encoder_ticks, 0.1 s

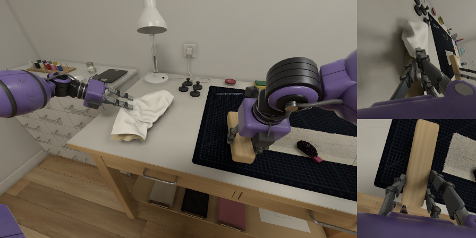R joints 128 73 -91 128 -102 73 81, 551 -88 92, 37 4 -93, 9 -100 0, 59. L joints 60 93 -43 76 -22 52 -14, 673 390 71, 50 -70 -51, 0 -58 81, 11. Torso joints 393. Camera 197 23 429, 75 21 -63, 26 -96 0
3501,2876,1014,3503,893,2873,2973,59,2727,3106,1557,2918,1800,2639,1891,11,393

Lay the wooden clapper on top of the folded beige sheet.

3502,2878,1014,3506,889,2874,2975,46,2758,3138,1547,2959,1756,2622,1943,8,394
